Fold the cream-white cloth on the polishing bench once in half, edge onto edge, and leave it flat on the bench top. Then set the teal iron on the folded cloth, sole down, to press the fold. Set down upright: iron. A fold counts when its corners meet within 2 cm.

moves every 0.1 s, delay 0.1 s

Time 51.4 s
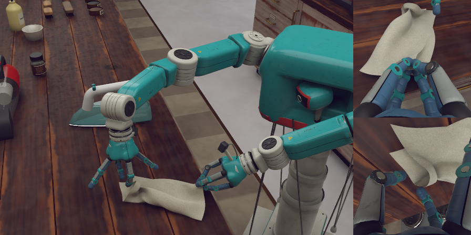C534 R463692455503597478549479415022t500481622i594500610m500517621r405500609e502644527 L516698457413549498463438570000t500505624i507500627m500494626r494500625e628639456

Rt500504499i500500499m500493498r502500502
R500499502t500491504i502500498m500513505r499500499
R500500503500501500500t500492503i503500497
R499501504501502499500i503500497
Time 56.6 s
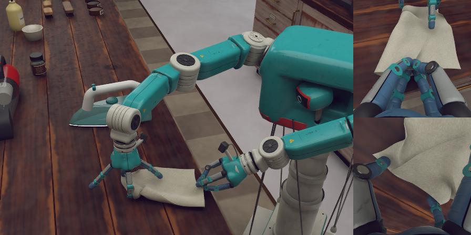C534 R463700459497600491527492404084t500450623i596500608m500548623r404500608e504648525 L516698457413549498463438570000t500505624i507500627m500494626r494500625e629641455

L498488517
L498488519
L497491519
L497494519
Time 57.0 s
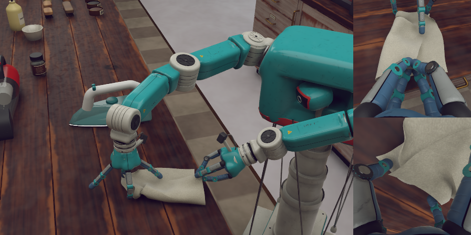C534 R463700459497600491527492404081t500454623i596500608m500548623r404500608e503648525 L515694464413549498463438570000t500505624i507500627m500494626r494500625e628638457

R500501500499500500500 L497497517500499500500
L497500514500498500500
Rt500501501 L497504513
L497505513500499500500
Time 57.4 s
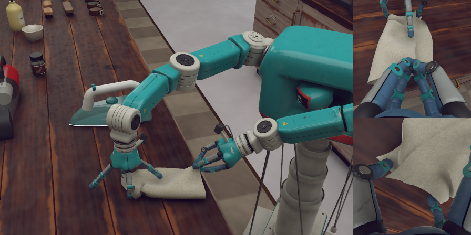C534 R463700459497600491527492404081t500454623i596500608m500548623r404500608e503648526 L514693470413549496462438569000t500505624i507500627m500494626r494500625e626638458

L496506512500498500500
L496506512
Rt500500501 L497506512500499500500
Rt500499500 L497506511500499500500
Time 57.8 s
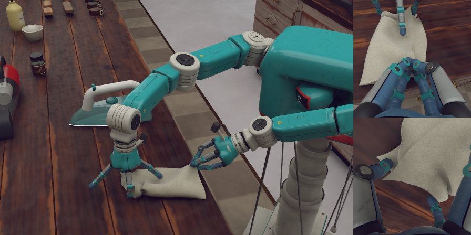C534 R463700459497600491527492404081t500454623i596500608m500548623r404500608e503648526 L512696476413549495461438568000t500505624i507500627m500494626r494500625e623642461

L498504507500499500500
hold
hold
Rt500499500
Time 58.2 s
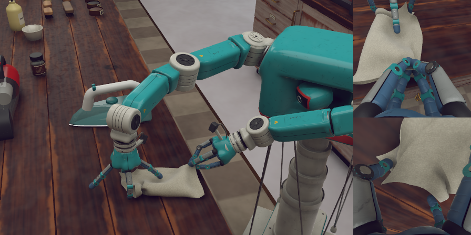C534 R464700459497600491527492404081t500453623i596500608m500548623r404500608e503648525 L512698478413549494460438568000t500505624i507500627m500494626r494500625e622644462

hold
hold
R500498501
R499494501t500499500
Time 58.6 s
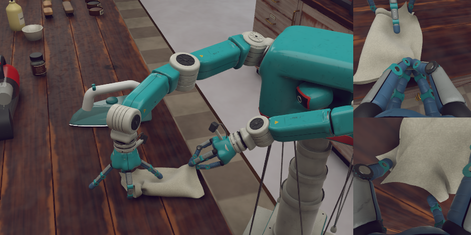C534 R464700459497600491527492404082t500453623i596500608m500548623r404500608e503647526 L512698478413549494460438568000t500505624i507500627m500494626r494500625e622644462

R498488501
R498484500
R498480501
R499477503
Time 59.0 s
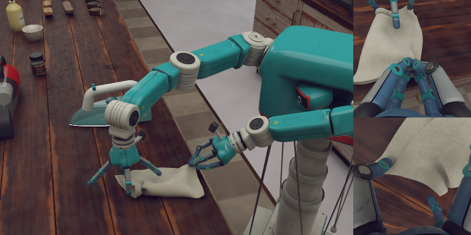C534 R463696459497599490527491404082t500452623i596500608m500548623r404500608e504646525 L512698478413549494460438568000t500505624i507500627m500494626r494500625e622644462

R500479505
R502484505
R502491504
R501496502
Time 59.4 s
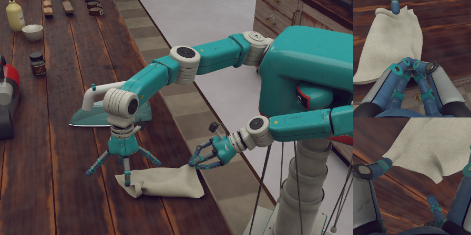C534 R463688461497599490527491404082t500452623i596500608m500548623r404500608e503641527 L512698478413549494460438568000t500505624i507500627m500494626r494500625e622644462

hold
hold
R503498499500492501500t500507500m500493500
R505498498500484501500t500512500m500488500
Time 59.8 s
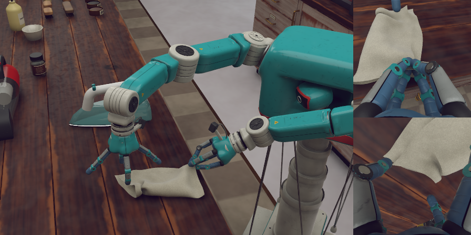C534 R463688461497599490528491404082t500452623i596500608m500548623r404500608e503641527 L512698478413549494460438568000t500505624i507500627m500494626r494500625e622644462

R507499498500481501500t500512500m500488500
R507499498500481501500t500512500m500488500
R506499498500481501500t500506500m500494500
R507499498500481501500t500507498i499500501m500489497r501500501
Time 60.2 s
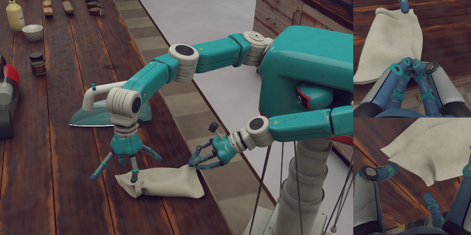C534 R465688459498599490554492416053t500467623i596500608m500534623r404500608e503641527 L512698478413549494460438568000t500505624i507500627m500494626r494500625e622644462

R507499498500481501500t500503500i501500500m500497500r501500500
R506499499500482501500t500504499i500500501m500494499
R506499499500482501500t500512496i497500503m500483494r502500501
R506499498500481501500t500502500i499500501m500497500r498500498
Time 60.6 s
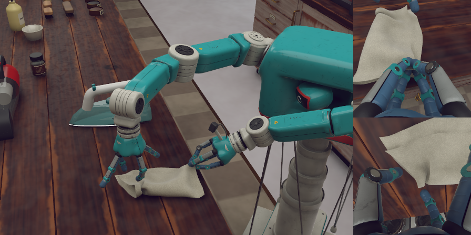C534 R468688458500599490575494434041t500473622i597500608m500527622r407500611e502641528 L512698478413549494460438568000t500505624i507500627m500494626r494500625e622644462

R506499498500481501500t500508498i498500501m500489497r498500498
R507499498500481501500t500495503i502500498m500508504r494500495
R507499498500481501500t500495502
R507499498500481501500r497500497
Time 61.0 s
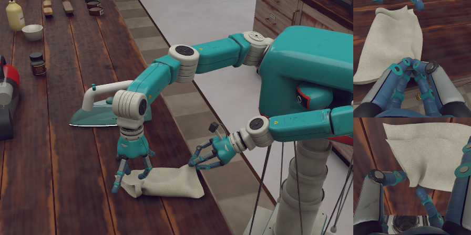C534 R470689457501600490590495456027t500479621i593500611m500519621r408500612e503641527 L512698478413549494460438568000t500505624i507500627m500494626r494500625e622644462

R507499498500481501500r498500498
R506499498500482501500i503500497m500502500
R506499498500482501500r499500499
R507499498500481501500
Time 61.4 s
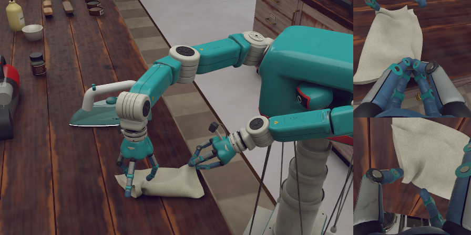C534 R473689456502600491599497486041t500473623i594500610m500527623r404500608e504642526 L512698478413549494460438568000t500505624i507500627m500494626r494500625e622644462

R507499498500481501500i502500498
R506499498500481501500
R506499498500481501500
R506499498500483501500
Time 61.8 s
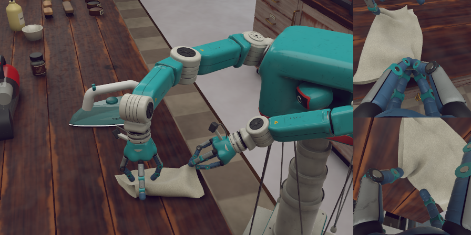C534 R476689455503600492599499515041t500473623i594500611m500527623r404500608e505642525 L512698478413549494460438568000t500505624i507500627m500494626r494500625e622644462

R505498499500489501500i502500498
hold
hold
Ri502500498
